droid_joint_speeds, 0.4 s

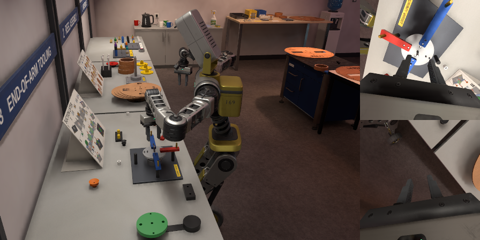R joints 86 121 -77 128 -82 97 -66, 199 -469 186, 0 0 -100, 96 -28 0, 35. L joints 89 69 -84 139 -86 94 11, 293 234 157, -1 1 -100, 85 53 0, 42. Torso joints 393. Base. Camera 92 1529 877, 5 -90 -43, -100 -7 2

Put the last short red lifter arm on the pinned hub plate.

[0.00, 0.00, 0.00, 0.00, 0.00, 0.00, 0.00, 0.68, -0.05, -0.95, -0.08, -0.15, -0.13, -0.05, 0.11, 0.62, 0.001, 0.000, 0.000, 0.000]
